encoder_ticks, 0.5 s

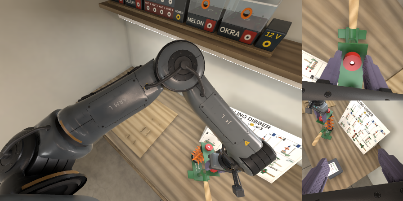R joints 144 65 -131 81 -65 54 -150, 542 -398 553, 30 66 -69, 94 -10 32, 94. L joints 112 0 -130 91 -50 22 -133, 483 5 228, 0 0 -100, -73 68 0, 42. Torso joints 675. Base. Camera 200 63 841, 32 52 -79, 85 -53 0
3689,2783,558,2968,1314,2665,336,94,3323,2050,572,3081,1478,2296,539,42,675,0,0,2048

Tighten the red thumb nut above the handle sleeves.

3689,2783,558,2968,1314,2665,336,94,3237,2103,699,3057,1333,2221,1176,42,675,0,0,2048
